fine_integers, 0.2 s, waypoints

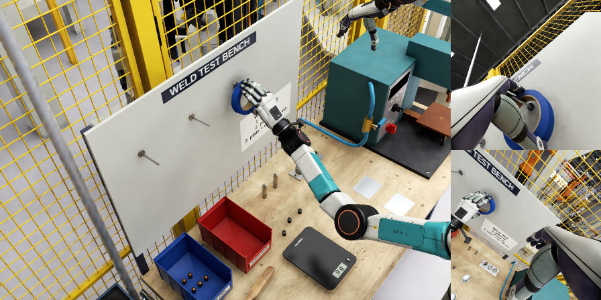R 601 -142 1597, 0 0 -100, 100 0 0, 93, tips 15 -10 122, 21 103 119, 4 105 123, -13 105 119, -28 101 98. L 821 100 1426, 99 0 -11, -11 -1 -99, 93, tips 16 13 121, 21 -102 120, 4 -105 123, -13 -102 120, -28 -97 101. Camera 63 929 2334, 51 -47 -72, -73 -68 -7
60086,-14247,159695,-22224,-22187,1,9310,1482,-972,12204,2128,10339,11906,394,10508,12291,-1256,10537,11947,-2838,10149,9843,82137,9967,142578,-12952,12878,-11573,9310,1555,1295,12104,2126,-10154,11969,407,-10480,12251,-1259,-10224,11965,-2835,-9674,10081

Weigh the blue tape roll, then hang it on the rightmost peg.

60062,-14230,159707,-22229,-22185,-5,9310,1481,-970,12205,2128,10337,11907,393,10506,12291,-1256,10535,11947,-2838,10148,9843,82053,9932,142461,-12937,12874,-11572,8586,1247,-348,12202,1827,-8404,12269,610,-9708,12356,-1154,-9504,12167,-2832,-9706,10084
